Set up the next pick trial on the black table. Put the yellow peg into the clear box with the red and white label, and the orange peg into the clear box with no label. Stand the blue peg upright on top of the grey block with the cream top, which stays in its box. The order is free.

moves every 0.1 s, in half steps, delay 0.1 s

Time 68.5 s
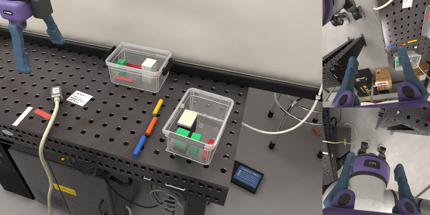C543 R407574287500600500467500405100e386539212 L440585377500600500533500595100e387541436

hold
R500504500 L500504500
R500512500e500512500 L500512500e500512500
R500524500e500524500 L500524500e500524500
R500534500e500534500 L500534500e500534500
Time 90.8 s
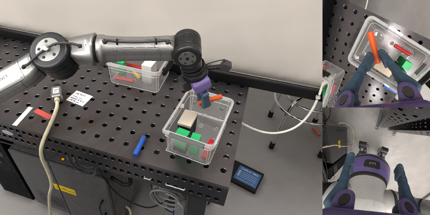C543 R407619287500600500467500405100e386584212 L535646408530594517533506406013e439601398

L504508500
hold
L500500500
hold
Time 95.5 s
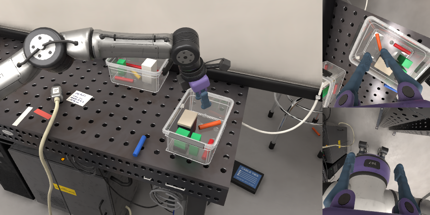C543 R407619287500600500467500405100e386584212 L534643408531594517532506406024e436594398

hold
hold
L494500499497496501510
L485500494496490503500
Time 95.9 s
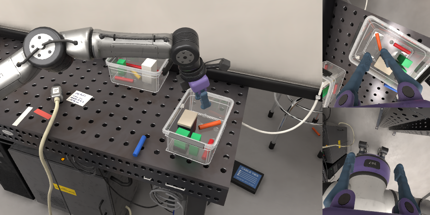C543 R407619287500600500467500405100e386584212 L533643408531594517533506406024e436594398

L473498491495482504500
L463496488493478505500
L455496486490474506500e475470514
L451496486490472506500
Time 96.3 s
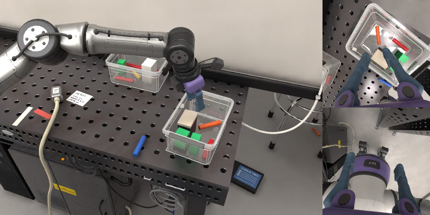C543 R407619287500600500467500405100e386584212 L526643405526595516546503411034e433590400

L452494484492472507500
L452496484491472509500
L452496484489472508500e477492527
L452494484489472508500e475494530
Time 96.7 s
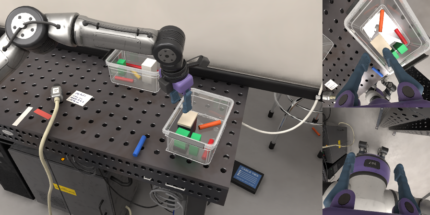C543 R407619287500600500467500405100e386584212 L515642402517598514564500423034e427584404

L451496486489472508500e477490522
L450496483492472507500
L451496481492472507500
L452496484489472508500
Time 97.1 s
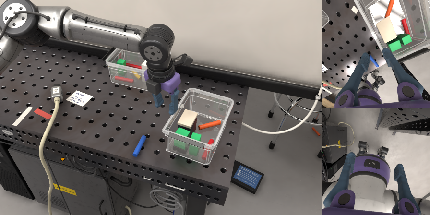C543 R407619287500600500467500405100e386584212 L504641399510599510579498439034e421582410

L452500484489472508500
L452506484489472508500
L455522483491474509500
L458542485492478507500
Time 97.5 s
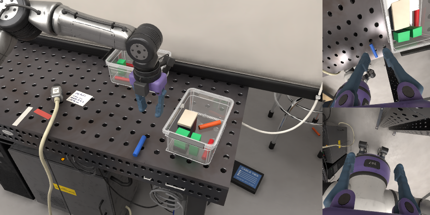C543 R407619287500600500467500405100e386584212 L494642395503600503591498458034e416580415

L470560489494486503500
L481572493496492503500e500514513
L489570494
L495562497
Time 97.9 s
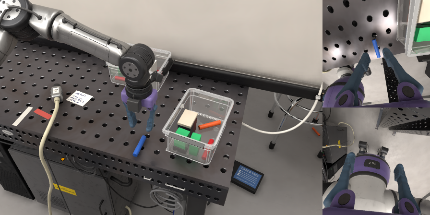C543 R407619287500600500467500405100e386584212 L487657393500600500594500467034e414583419

L496544500
L498524499
L498510499
L500502500
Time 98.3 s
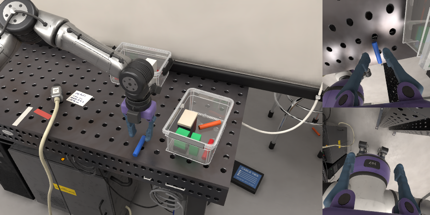C543 R407619287500600500467500405100e386584212 L487664392500600500594500467034e415586420

hold
hold
L500504500
L500512500
L500522500
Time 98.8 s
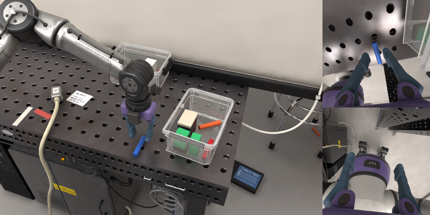C543 R407619287500600500467500405100e386584212 L487665392500600500594500467034e415586420

L500528500
L501528498
L501526498
L500518500
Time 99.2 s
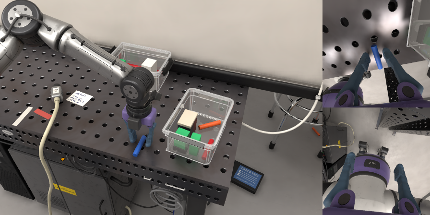C543 R407619287500600500467500405100e386584212 L487671392500600500594500467034e417588420

L500510500
L500504500
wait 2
L500502500500498500490
L500502500500498500490
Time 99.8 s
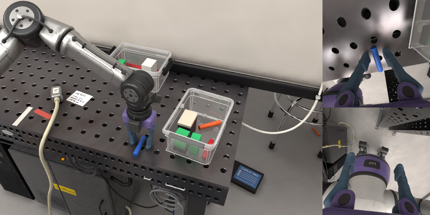C543 R407619287500600500467500405100e386584212 L487672392500600500594500467034e417589420

L500502500500500500466
hold
hold
hold
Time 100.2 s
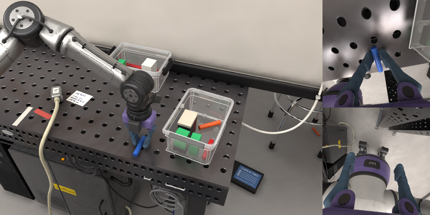C543 R407619287500600500467500405100e386584212 L487673392500600500595500468014e417589420

hold
hold
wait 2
L500490500
L500476500501502498500e493486496
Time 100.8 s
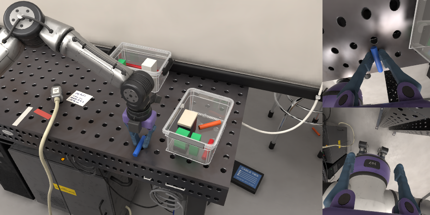C543 R407619287500600500467500405100e386584212 L487672392500600500595500468013e417589420

L502460501505504496500
L504448502508504493500
L507440504511508488500
L506440505516512481500
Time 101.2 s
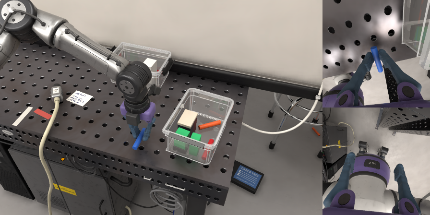C543 R407619287500600500467500405100e386584212 L488663393505600504593497465013e415585420

L507448504520514479500
L507456504520514479500e473466491
L509460505519514481500e473468491
L510460503518514478500e474474493
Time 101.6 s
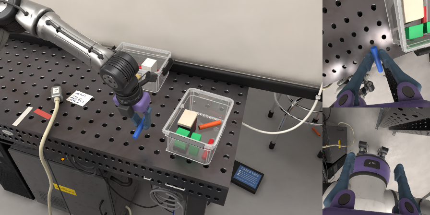C543 R407619287500600500467500405100e386584212 L489650394524595518587487452013e407576418

L508460502518516478500
L508460502520514479500e478488504
L512462504520514479500e482498513
L513464505518514478500e481496510
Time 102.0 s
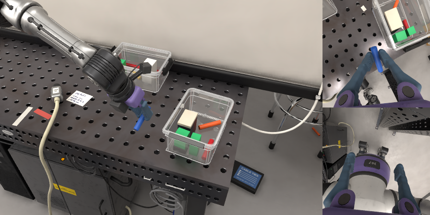C543 R407619287500600500467500405100e386584212 L491642394540587527579481442013e403573419

L513470505518514478500
L515474506520514479500
L521480507520514479500
L523488507518514478500e497508510
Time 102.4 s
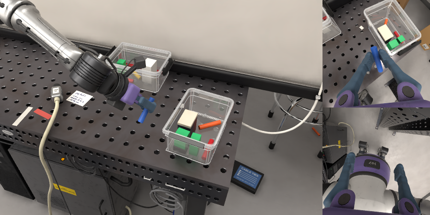C543 R407619287500600500467500405100e386584212 L495635396559573534567478429013e399571419

L523492507518514478500e502524522
L526490507518514478500e502520517
L524490506520514479500
L524492506520514479500
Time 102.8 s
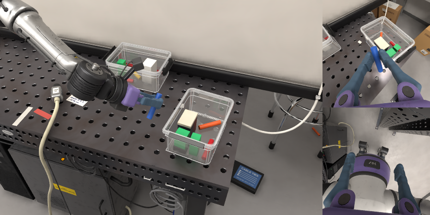C543 R407619287500600500467500405100e386584212 L501633397574557536555479419013e399575422

L524492506518516478500
L525492508518516478500
L523490507518514478500
L524490506518514478500
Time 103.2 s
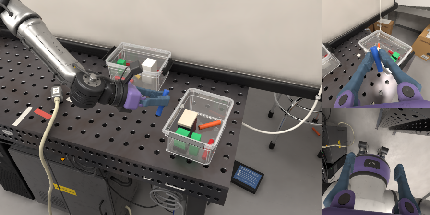C543 R407619287500600500467500405100e386584212 L506631398586538533542483411013e400578425

L524490506520514479500
L524490506521514477500
L524490506519514476500
L526496507518514478500
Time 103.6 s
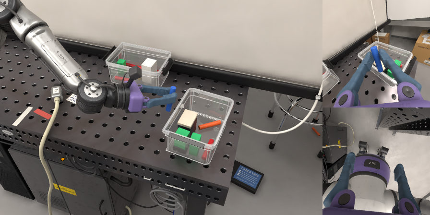C543 R407619287500600500467500405100e386584212 L511629399594520529531490406013e402583427

L533506506518516478500
L537520506517514480500
L535532507512510486500
L531536505506506492500
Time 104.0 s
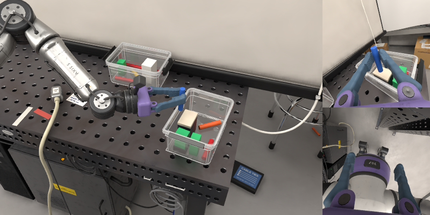C543 R407619287500600500467500405100e386584212 L518632401598503520520498402013e406592431

L521528504
L511518501
hold
L500502500
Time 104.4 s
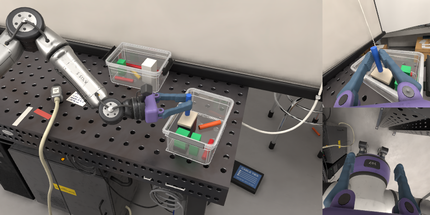C543 R407619287500600500467500405100e386584212 L522637401598500519519499402013e411598430

L500500500
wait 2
L500502500
hold
L502506501
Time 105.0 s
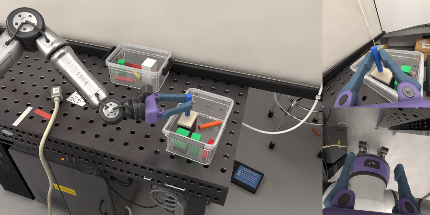C543 R407619287500600500467500405100e386584212 L523638401598500519519499402013e411598430

L503508499
L501510498
L500508500
L500506500
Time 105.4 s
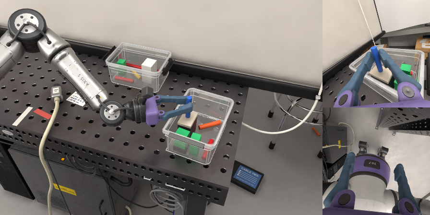C543 R407619287500600500467500405100e386584212 L523639401598500519519500402013e412598430

hold
hold
L500500500
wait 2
L500500500500500500537
hold
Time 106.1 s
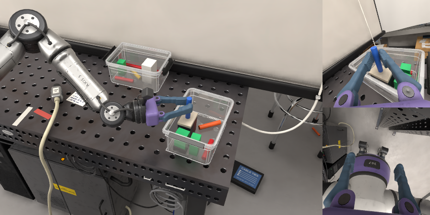C543 R407619287500600500467500405100e386584212 L523640401598500519519499402013e412599430

hold
hold
hold
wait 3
L494498499500500500540
